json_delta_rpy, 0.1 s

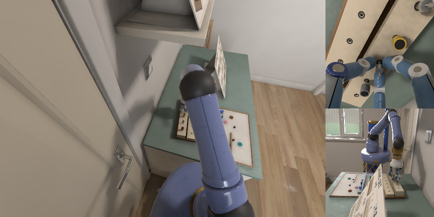R 553 184 77, 0 0 -100, -10 99 0, 14, tips 0 -15 146, 12 6 147, -14 8 146. Base. Camera 11 172 783, 57 17 -80, 28 -96 0

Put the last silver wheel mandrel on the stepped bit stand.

{"arm": {"grip": 0.16, "middle": {"middle_x": 1.4, "middle_y": 0.5, "middle_z": 0.0}}}
